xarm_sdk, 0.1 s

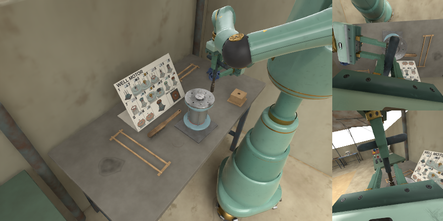R 344 -6 363, 67 74 0, 74 -67 0, 34. L 361 9 409, 0 0 -100, 67 74 0, 17. Base. Camera 374 871 952, 18 -69 -70, -97 -24 -1
right.set_servo_cartesian([344.1, -5.9, 363.4, -152.0, -89.8, 20.0])
right.set_gripper_position(262)
left.set_servo_cartesian([361.5, 9.2, 409.1, -179.9, 0.0, 138.1])
left.set_gripper_position(134)
base.move(0.0, 0.0, 0.0)

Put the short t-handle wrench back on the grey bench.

right.set_servo_cartesian([352.3, 3.3, 363.7, -169.5, -89.8, 37.5])
right.set_gripper_position(238)
left.set_servo_cartesian([361.6, 9.0, 409.6, -179.8, 0.0, 138.0])
left.set_gripper_position(3)
